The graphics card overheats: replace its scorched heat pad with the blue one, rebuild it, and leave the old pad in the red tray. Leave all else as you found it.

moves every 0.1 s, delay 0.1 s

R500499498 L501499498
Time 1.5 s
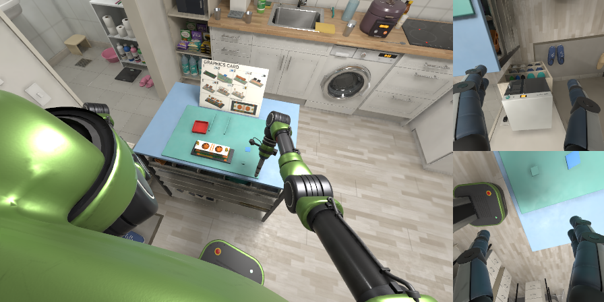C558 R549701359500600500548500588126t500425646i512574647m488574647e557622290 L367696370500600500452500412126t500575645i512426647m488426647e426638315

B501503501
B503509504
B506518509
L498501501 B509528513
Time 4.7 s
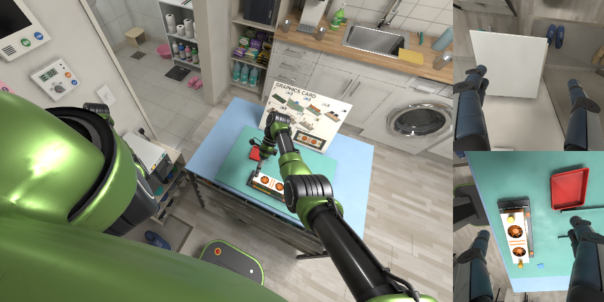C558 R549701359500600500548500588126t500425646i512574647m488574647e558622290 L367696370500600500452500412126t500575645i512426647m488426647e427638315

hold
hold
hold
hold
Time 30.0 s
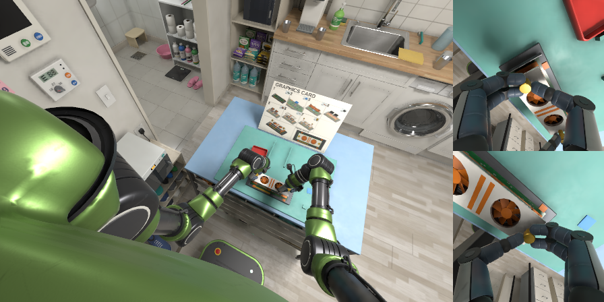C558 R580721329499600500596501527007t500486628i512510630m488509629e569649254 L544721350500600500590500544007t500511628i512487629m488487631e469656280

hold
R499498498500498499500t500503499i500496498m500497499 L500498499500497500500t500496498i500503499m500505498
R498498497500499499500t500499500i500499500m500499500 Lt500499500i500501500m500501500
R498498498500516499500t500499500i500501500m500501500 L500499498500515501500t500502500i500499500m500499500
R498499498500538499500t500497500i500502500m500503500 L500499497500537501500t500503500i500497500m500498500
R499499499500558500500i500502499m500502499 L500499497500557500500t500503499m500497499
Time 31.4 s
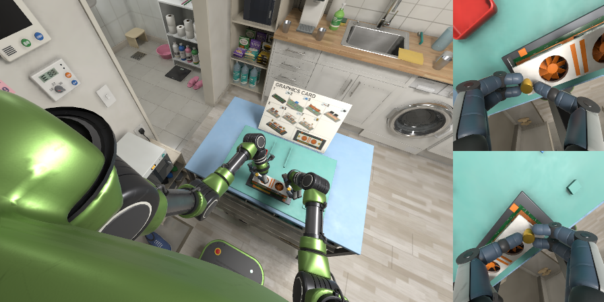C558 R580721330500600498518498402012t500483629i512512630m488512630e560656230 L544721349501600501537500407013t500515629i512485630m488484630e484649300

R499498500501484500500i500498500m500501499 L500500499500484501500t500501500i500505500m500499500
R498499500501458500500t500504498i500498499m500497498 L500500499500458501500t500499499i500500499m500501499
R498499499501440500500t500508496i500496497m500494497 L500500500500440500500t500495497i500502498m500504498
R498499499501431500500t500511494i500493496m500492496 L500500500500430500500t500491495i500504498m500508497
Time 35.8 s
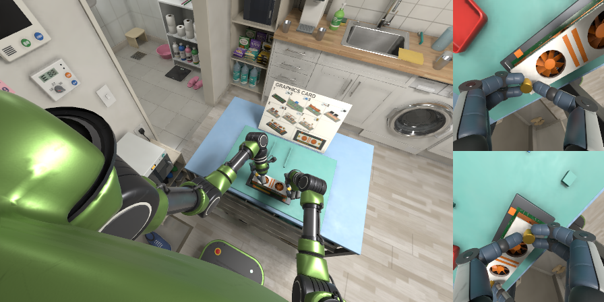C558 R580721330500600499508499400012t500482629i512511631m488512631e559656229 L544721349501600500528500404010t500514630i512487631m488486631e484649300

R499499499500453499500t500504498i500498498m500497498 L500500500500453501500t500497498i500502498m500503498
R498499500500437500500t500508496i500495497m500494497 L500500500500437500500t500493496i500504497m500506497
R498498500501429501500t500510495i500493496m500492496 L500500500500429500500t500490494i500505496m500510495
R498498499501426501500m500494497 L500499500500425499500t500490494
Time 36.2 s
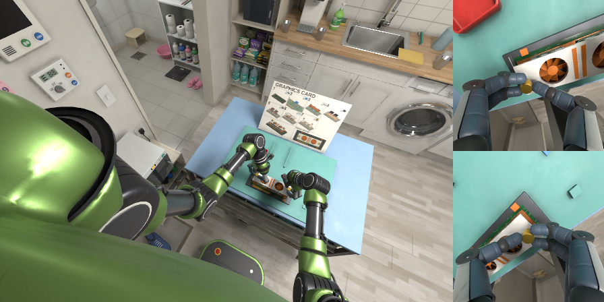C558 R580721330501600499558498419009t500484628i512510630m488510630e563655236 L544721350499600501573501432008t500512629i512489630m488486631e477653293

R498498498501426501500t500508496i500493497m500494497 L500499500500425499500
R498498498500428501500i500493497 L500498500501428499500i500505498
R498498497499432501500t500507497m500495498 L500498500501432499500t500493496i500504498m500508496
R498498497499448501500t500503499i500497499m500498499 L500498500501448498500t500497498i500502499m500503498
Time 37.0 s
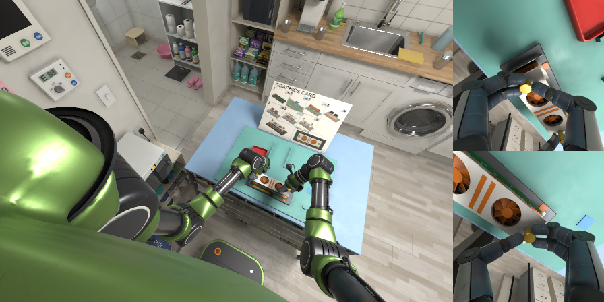C558 R579721329500600500598500521012t500484628i512513631m488512630e568650251 L544721350500600499592501539010t500513629i512488630m488484631e469656281

R500499500500567500500t500501500 L501499497500566499500
R500499500500573500500 L501498498500572499500i500498500m500501500
R500499500501576500500 L501498498500574499500m500501500
R500499501501575500500 L500498498500574499500
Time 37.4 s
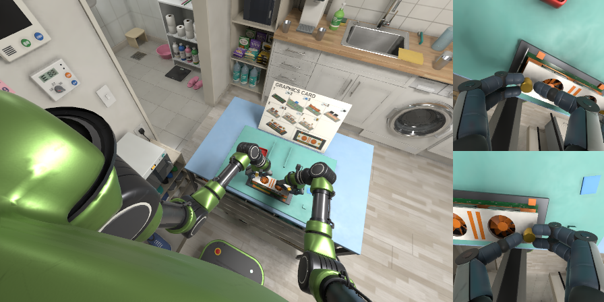C558 R580721330501600498586499448013t500483628i512513630m488513629e564655239 L544721350499600500594501465015t500516629i512485630m488483631e475654290

R501499501502573500500 L499499498499571499500
R501498501502565500500t500499501i500496501m500496501 L498499498499564500500t500496501i500504501m500505500
R500498501503547500500 L499498499499546500500
R500498501503524499500t500499501i500496501 L499498499499523501500t500496501i500504501m500505500
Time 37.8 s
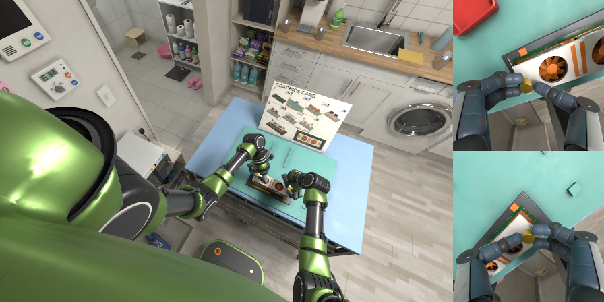C558 R580721330500600498521498402012t500483629i512512630m488512630e560656230 L544721349501600501539501408012t500515629i512485630m488485631e483649299

R499498500502491499500i500498500m500501500 L500499499499490501500t500499500i500501500m500501500
R498499500501463500500t500504498i500498498m500497498 L500500500500462501500t500496497i500503498m500503498
R498499500500442500500t500508496i500495497m500494497 L501500500500442501500t500493495i500506496m500507496
R498499500501432500500t500510494i500493496m500492496 L501500501500431500500t500490493i500507495m500509494
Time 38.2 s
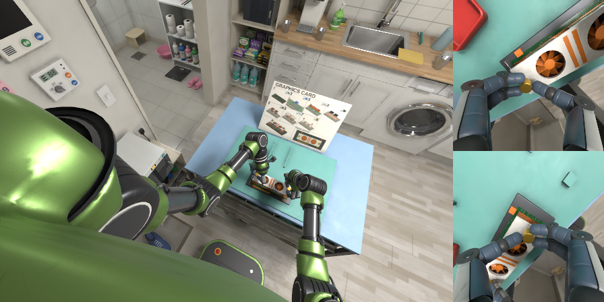C558 R580721330500600499533499406010t500483629i512510631m488511630e561656232 L544721349500600500551500414009t500513629i512487631m488486631e480651297

R498499499501427501500i500493496 L501499501500427500500t500491494i500506496m500509495
R498498498501425501500t500509495i500492496 L500498501501425499500i500506497
R498498498500426501500t500508496m500494497 L500498501501427499500i500506498
R498498497500430501500 L499498500501430499500
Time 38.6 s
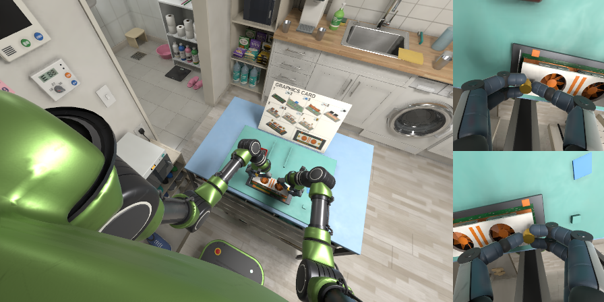C558 R580721330501600500593499463007t500485628i512510630m488509630e566653244 L544721350498600500598502483007t500512628i512488629m488487630e472655285

R498498497499443501500 L500498500501443499500
R498498497499464501500 L500498500501465498500
L501498499501484499500
hold
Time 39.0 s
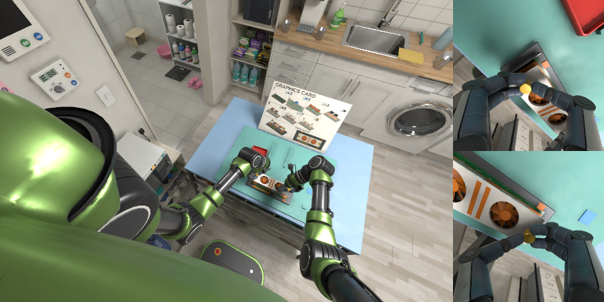C558 R580721329500600500597500524007t500486628i512510630m488509630e568650252 L544721350500600499591500542007t500511628i512489630m488487630e469656280

L500498499501499500500
hold
hold
R499499499500500500500
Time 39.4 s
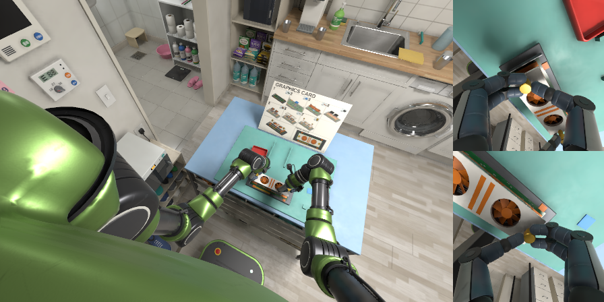C558 R580721329500600500597500526007t500486628i512510630m488509630e568649253 L544721350500600500590500544007t500511628i512489630m488487630e468656279

hold
hold
hold
R499499499500500500500
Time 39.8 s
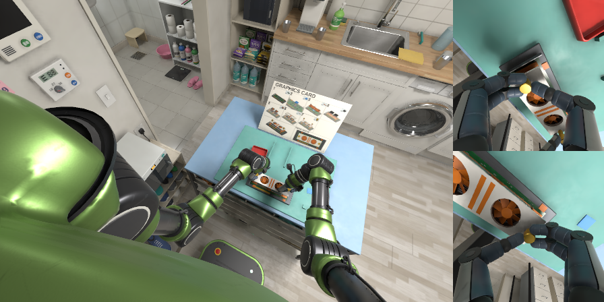C558 R580721329500600500596500527007t500486628i512510630m488509630e569649253 L544721350500600500590500544007t500511628i512489630m488487630e468656280

hold
hold
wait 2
R499499498501498499500t500504498i500495497m500496498 L500498499500497500500t500496498i500503498m500505498
R498498497501499499500t500499500i500499500m500499500 L500498499500498500500t500501500i500501500m500501500
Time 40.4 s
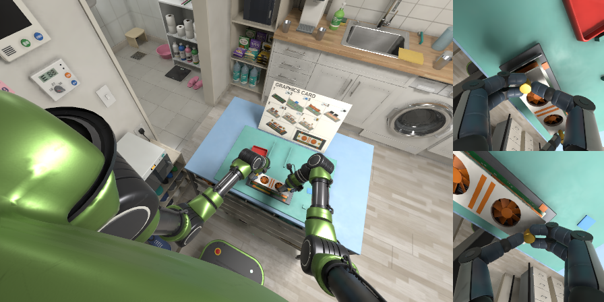C558 R580721329499600500596501527007t500486628i512510630m488509630e569649254 L544721350500600500590500545007t500511628i512489630m488487630e468656280

R498498498500517499500t500498500i500501500m500501500 L500498498500515501500t500502500i500499500m500499500
R498499498500539500500t500497500i500502500m500503500 L500499497500538501500t500503500i500497500m500497500
R499500499500558500500t500497500i500502499m500503499 L500499497500557501500t500503499
R500500500500569500500t500498500i500502499 L500499497499568500500
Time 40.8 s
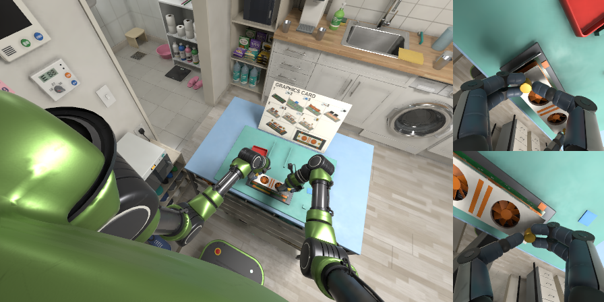C558 R579721329500600500600500504012t500483628i512512631m488512631e567651248 L544721350499600500597501523012t500514628i512486630m488485631e470656282

R500499500501574500500t500501499 L500499497499573499500i500498500
R500499500501576500500t500502500i500501500 L500499498499575499500t500501500
R500498500502575500500i500503500m500503500 L500499498499574499500
R500498501502572500500t500500501 L499498498498571500500t500501501
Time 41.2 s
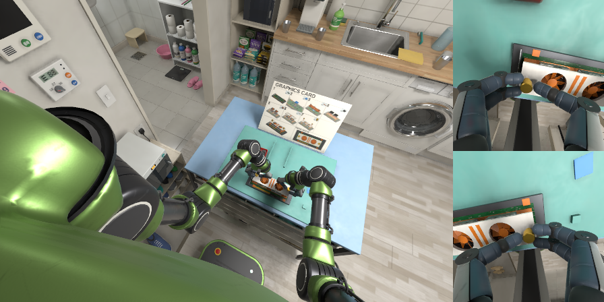C558 R580721330500600498569498428014t500483628i512514630m488514630e562655235 L544721350499600502581501442015t500516628i512484630m488483631e478653293

R501498502502562499500t500498501i500495500m500496501 L498498497498561500500t500497502i500505500m500505500
R501498502503543499500i500495501m500496501 L498498497498543501500
R500498501502517500500i500495500 L499499498499516501500t500496501m500505500
R499498499502484500500i500495500m500499500 L500499499499484501500t500495500i500499500m500500499
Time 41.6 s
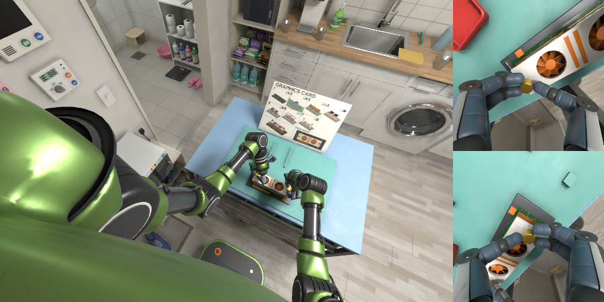C558 R580721330500600499510499400014t500482629i512512631m488513631e560656229 L544721349500600501529500404011t500514630i512487631m488486631e484649300

R498499499501458500500t500501500i500499499m500498499 L500499499500457500500t500497498i500502499m500503498
R498499499500440500500t500504498i500497498m500496498 L501500500500439500500t500494495i500505497m500506496
R498499500500430500500t500508496i500495497m500494497 L501500501500430500500t500491493i500508496m500510495
R498499499501426501500t500510494i500493496m500493496 L500499501500426500500
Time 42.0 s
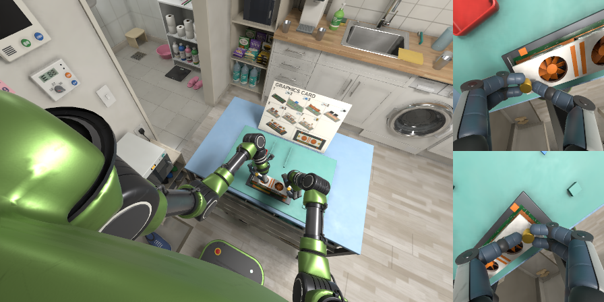C558 R580721330501600499554499416011t500483629i512511631m488511630e562655235 L544721350499600500570501429008t500512629i512488630m488486630e478653294

R498498499501425501500i500492496 L500498501500425499500
R498498498500427501500t500508496i500491496m500494497 L500498500501428499500
R498498497500431501500i500492496 L500498500501431499500m500508497
R498497497499445501500t500503498i500496498m500498499 L500498500502445499500t500496498i500503499m500504499
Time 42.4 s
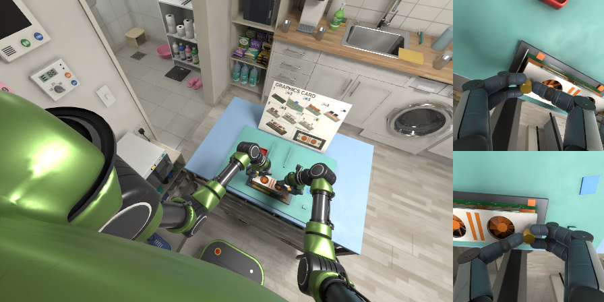C558 R580721329501600501599499488007t500485628i512510630m488509629e567651248 L544721350498600499600502508007t500512628i512489629m488487630e470656283

R498497497499464501500t500499500i500501500m500501500 L500498500502464499500t500501500i500500501m500499500
R498498498499494501500t500498500i500502500m500502500 L500498499502494499500t500502500i500498500m500499500
R498498499500525500500t500497500i500502500m500502500 L500499498501525500500t500503500i500497500m500497500
R499499500500550500500i500500499m500501499 L500499497500549500500t500503500i500497499m500498499
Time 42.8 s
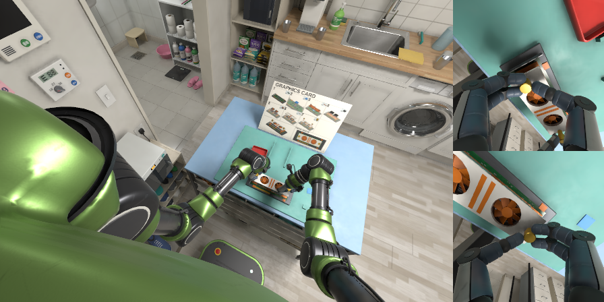C558 R579721329500600500597500523011t500484628i512513631m488511630e568650251 L544721350500600500591500542010t500514629i512487630m488485631e469656280

R500499500500565500500t500500499i500500499 L500499497500564500500
R500500500500572500500t500502500 L500499497500571499500m500500499
R500499500501576500500 L500499498500575499500
R500499501501576500500 L500499498499575499500
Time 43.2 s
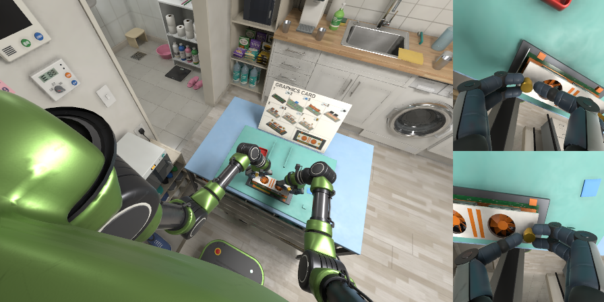C558 R580721330501600499588499452012t500484627i512514630m488512629e564654240 L544721350499600501595501470015t500516629i512484630m488484630e474654289

R501499501502573500500 L500498498499572499500
R501498501502568500500t500498501i500497500m500498501 L499498498498567500500t500498501i500502501m500502501
R501498501503551500500i500495500m500497501 L498498498499550501500t500496501i500504501m500504501
R500498501503530499500 L499498498499529501500
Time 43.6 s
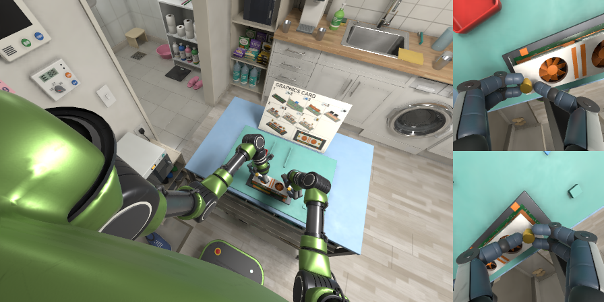C558 R580721330500600498523498403012t500483628i512513630m488512630e560656230 L544721349501600501542500409014t500515629i512485630m488484630e483650299

R499498500502496499500t500499501i500495500m500501500 L499499499499496501500t500495500i500505500m500499500
R498499499501467500500t500503499i500499499m500498499 L500500500499467501500t500498499i500501499m500502499
R498499500500445500500t500507497i500496497m500495497 L500500500500445501500t500495496i500504497m500505497
R498499500500433500500t500510494i500494495m500492496 L501500501500433500500t500494495i500504497m500508496
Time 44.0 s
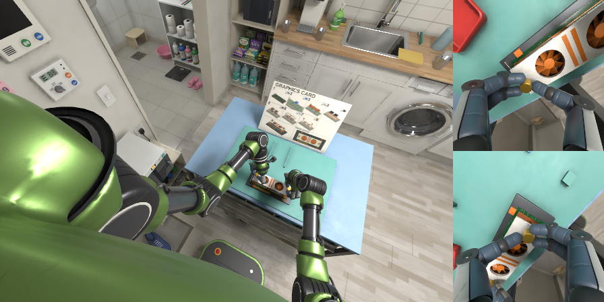C558 R580721330500600499530499405011t500482629i512510631m488511630e561656232 L544721349500600500548500412010t500513630i512488631m488485631e481651297

R498499500501428501500 L500499500500428500500t500493495i500505497
R498498499501425501500t500509496i500493497m500493497 L500499501501425499500t500493495
R498498498501426501500t500508496 L500499500501426499500t500492495i500505498m500508497
R498498497500429501500 L500499500501429499500
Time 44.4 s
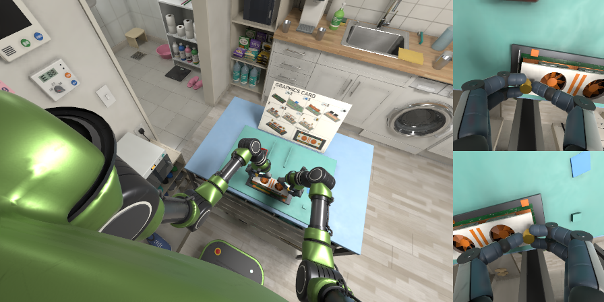C558 R580721330501600500591499459007t500485628i512509630m488509629e566653243 L544721350498600499598502479007t500512628i512489629m488486630e472655286

R498498497499438501500t500505498i500495498m500496498 L500498500501438499500t500495497i500504499m500506498
R498498497499456501500t500501499i500499499m500499499 L500498500502456499500t500499500i500501500m500501500
R498498497499481501500t500499500i500501500m500501500 L500498499502481499500t500501500i500499500m500499500
R498498498499514500500t500497500i500502500m500502500 L500499498501514499500t500503500i500497500m500498500
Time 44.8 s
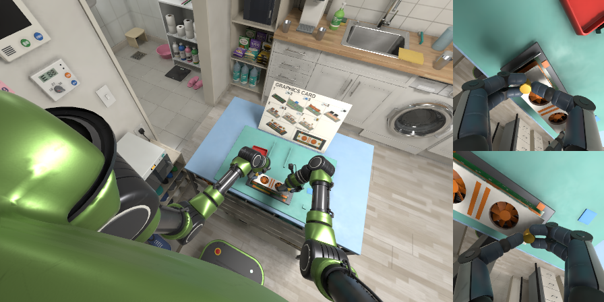C558 R580721329500600501597500525009t500485628i512511631m488510630e568650252 L544721350500600499590501544008t500512629i512488630m488485631e469656280

R499499499500540500500t500497500i500501499m500502499 L500499497501540500500t500503499i500497499m500497499
R499500499500560500500 L500499497501559500500
R500500500500570500500t500501500 L500499497500569500500
R500499500500575500500i500500499 L500499498500574499500t500501500i500499500m500501500
